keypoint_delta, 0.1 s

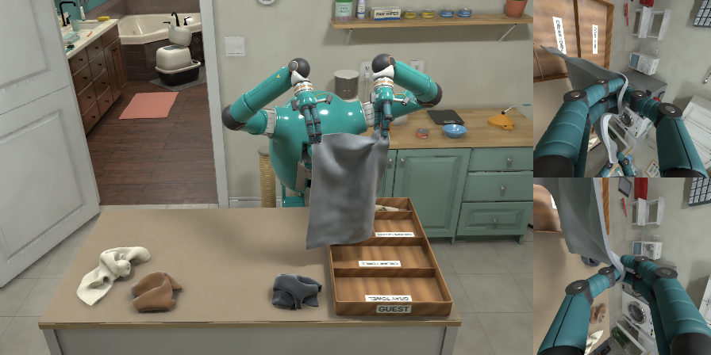R 125 618 1350, 16 72 -68, 5 -69 -72, 0, tips 0 -7 146, 12 6 147, -12 3 146. L 339 617 1366, -7 71 -70, 7 -69 -72, 0, tips 0 6 143, 12 -6 145, -12 -6 145. Base. Camera 1878, -2 48 87, 100 3 0

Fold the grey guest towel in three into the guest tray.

R517505486498490489497488491t500526484i500479489m500482490 L516505484500488491501490489t500482490i500514493m500514493 B500500500
